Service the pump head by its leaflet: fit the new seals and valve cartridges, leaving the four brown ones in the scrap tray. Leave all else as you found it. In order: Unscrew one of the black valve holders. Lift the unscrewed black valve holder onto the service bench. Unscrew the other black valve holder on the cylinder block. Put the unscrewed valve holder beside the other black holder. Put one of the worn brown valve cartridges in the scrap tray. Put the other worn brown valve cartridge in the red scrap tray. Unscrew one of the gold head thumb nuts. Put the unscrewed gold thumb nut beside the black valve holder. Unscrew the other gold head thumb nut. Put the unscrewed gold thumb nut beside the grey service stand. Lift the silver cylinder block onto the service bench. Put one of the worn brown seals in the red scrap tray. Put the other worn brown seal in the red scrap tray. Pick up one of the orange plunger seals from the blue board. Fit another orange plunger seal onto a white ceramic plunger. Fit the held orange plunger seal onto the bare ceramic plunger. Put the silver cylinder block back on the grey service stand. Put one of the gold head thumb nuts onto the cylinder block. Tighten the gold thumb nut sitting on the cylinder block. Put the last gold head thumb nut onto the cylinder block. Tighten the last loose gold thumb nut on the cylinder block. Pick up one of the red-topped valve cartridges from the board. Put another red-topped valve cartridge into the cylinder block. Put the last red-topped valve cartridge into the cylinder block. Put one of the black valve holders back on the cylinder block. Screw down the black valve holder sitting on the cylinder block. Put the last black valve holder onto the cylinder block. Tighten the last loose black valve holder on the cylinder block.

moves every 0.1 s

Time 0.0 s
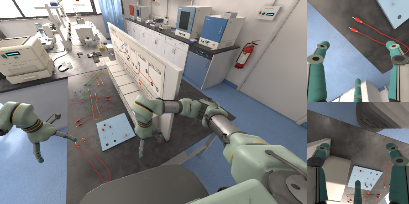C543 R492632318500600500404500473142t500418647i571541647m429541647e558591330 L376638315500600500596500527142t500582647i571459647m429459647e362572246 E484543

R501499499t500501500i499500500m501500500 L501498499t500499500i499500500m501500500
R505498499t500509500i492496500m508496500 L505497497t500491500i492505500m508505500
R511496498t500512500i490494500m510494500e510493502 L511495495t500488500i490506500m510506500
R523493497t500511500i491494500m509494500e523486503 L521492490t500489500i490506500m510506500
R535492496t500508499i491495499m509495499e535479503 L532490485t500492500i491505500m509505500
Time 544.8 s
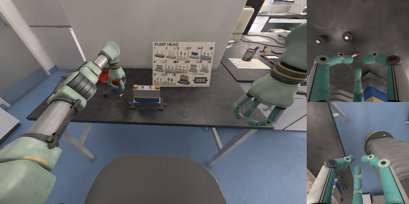C545 R576574305500600500432500427021t500482647i516510646m484509647e634536271 L445616395500600500543500590027t500522632i519489633m481489632e433561326 E503545

hold
hold
hold
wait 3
L499498495
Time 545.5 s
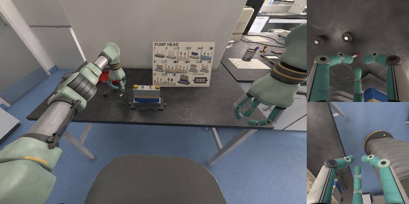C545 R576574305500600500432500427021t500482647i516510646m484509647e634536271 L445617395500600500543500591027t500522632i519489633m481489632e433562325 E503545

hold
hold
hold
hold
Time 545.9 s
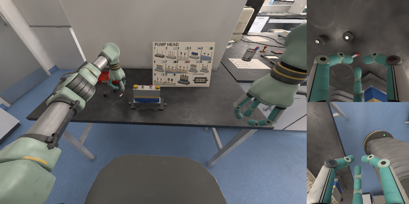C545 R576574305500600500432500427021t500482647i516510646m484509647e634536271 L445616395500600500543500591027t500522632i519489633m481489632e432563325 E503545

Lt500500501i498501501m502501501
hold
hold
Li498501501m502501501
hold
hold
Li498501500m502501500
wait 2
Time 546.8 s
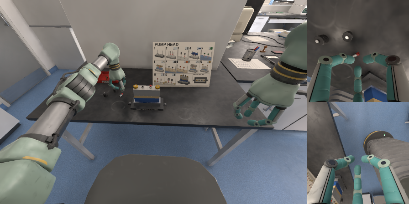C545 R576574305500600500432500427021t500482647i516510646m484509647e634536271 L445616395500600500543500591022t500522633i516491635m485491634e432563325 E503545

Li498501500m502501500
hold
hold
Li498501501m502501501
Lt500500501
hold
Li498501501m502501501
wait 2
Li498501500m502501500
Lt500503505i502499506m498499506
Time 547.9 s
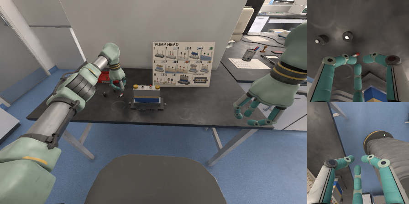C545 R576574305500600500432500427021t500482647i516510646m484509647e634536271 L445616395500600500543500591015t500522634i511494636m490494636e432563325 E503545

L500500496500501500500i503498506
L501502496i504498506m496498506
L501503496t500501502i505497506m495497506
L501503497500501500500m495497505
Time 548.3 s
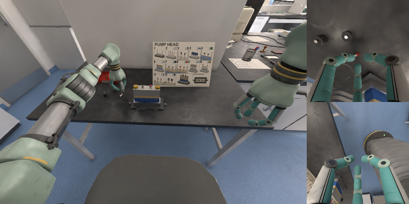C545 R576574305500600500432500427021t500482647i516510646m484509647e634536271 L446617394500600500543500590023t500525640i515491644m485491643e432563325 E503545

L501503497t500503503i503498503
L500502497500501500500t500508506
Lt500509506
L499500497t500506504
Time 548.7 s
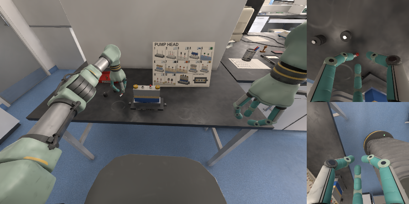C545 R576574305500600500432500427021t500482647i516510646m484509647e634536271 L446618394499600500544500590034t500533646i518490647m482489647e432564325 E503545

hold
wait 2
L500501497
L500505497500501500500
L499509497
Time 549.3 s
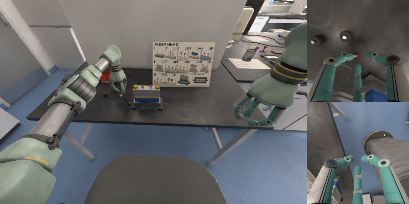C545 R576574305500600500432500427021t500482647i516510646m484509647e634536271 L446619394499600500544500590035t500534647i518490647m482489647e432564325 E503545

L499511497
L499511497
L500509497
L499507497
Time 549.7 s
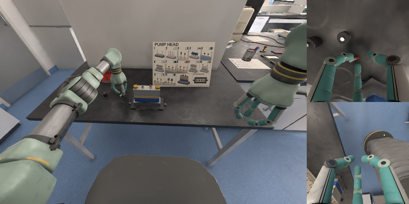C545 R576574305500600500432500427021t500482647i516510646m484509647e634536271 L446623394499600500545501589035t500534647i518490647m482489647e433566325 E503545

L499504497
L499502497
hold
hold
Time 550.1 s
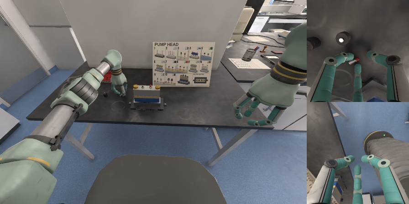C545 R576574305500600500432500427021t500482647i516510646m484509647e634536271 L446625394499600500545501589035t500534647i518490647m482489647e433567325 E503545

hold
L500499497
L500500497
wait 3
Li498501500m502501500
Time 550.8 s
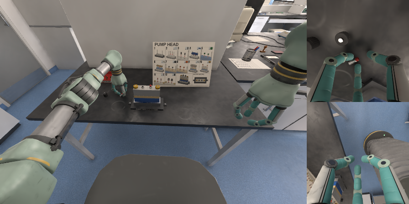C545 R576574305500600500432500427021t500482647i516510646m484509647e634536271 L446625394499600500545501589034t500534647i517490647m482490647e433567325 E503545

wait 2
Li498501500m502501500
hold
Li498501500m502501500
hold
Li498501500m502501500
hold
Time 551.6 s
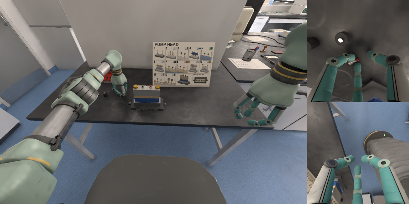C545 R576574305500600500432500427021t500482647i516510646m484509647e634536271 L446625394499600500545501589029t500534647i514492647m485491647e433567325 E503545

Li498501500m502501500
hold
Li498501500m502501500
hold
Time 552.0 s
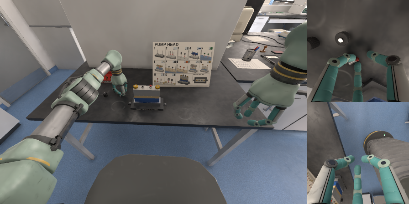C545 R576574305500600500432500427021t500482647i516510646m484509647e634536271 L446625394499600500545501589026t500534647i512493647m487493647e433567325 E503545

Li498501500m502501500
Li498501500m502501500
Li498502500m502501500
Li497502499m502502499
